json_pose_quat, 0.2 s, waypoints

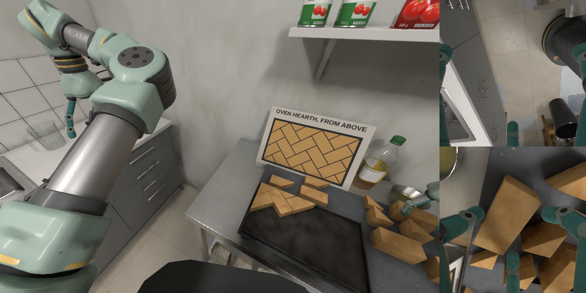R 474 -620 119, 0 0 -100, -86 51 0, 76, tips 0 -46 147, 40 23 146, -40 23 147. L 485 433 379, 0 0 -100, 0 -100 0, 142, tips 0 82 147, 71 -41 147, -71 -41 147. Base. Camera 112 10 628, 77 11 -63, 14 -99 0
{"right": {"position": [0.474, -0.620, 0.119], "rotation": [0.002, 0.494, -0.870, 0.000], "gripper": 0.076, "thumb": [0.000, -0.046, 0.147], "index": [0.040, 0.023, 0.146], "middle": [-0.040, 0.023, 0.147]}, "left": {"position": [0.485, 0.433, 0.379], "rotation": [0.000, -1.000, 0.000, 0.001], "gripper": 0.142, "thumb": [0.000, 0.082, 0.147], "index": [0.071, -0.041, 0.147], "middle": [-0.071, -0.041, 0.147]}, "base": [0.000, 0.000, 0.000]}

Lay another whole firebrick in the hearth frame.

{"right": {"position": [0.474, -0.620, 0.112], "thumb": [0.000, -0.047, 0.147], "middle": [-0.039, 0.023, 0.147]}, "left": {"position": [0.485, 0.433, 0.380]}}
